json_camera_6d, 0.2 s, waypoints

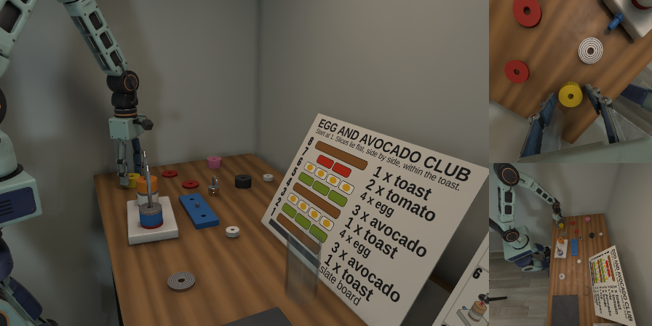R -347 35 1133, -1 94 33, -24 32 -92, 68. Base. Camera 452, 1 -94 -34
{"arm": {"position": [-0.347, 0.035, 1.133], "rotation": [0.971, 0.092, -0.222, -0.240, 0.321, -0.916], "gripper": 0.068}, "base": [0.000, 0.000, 0.000]}

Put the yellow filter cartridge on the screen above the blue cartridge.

{"arm": {"position": [-0.348, 0.036, 1.133], "rotation": [0.971, 0.095, -0.220, -0.239, 0.317, -0.918], "gripper": 0.036}, "base": [0.000, 0.000, 0.000]}
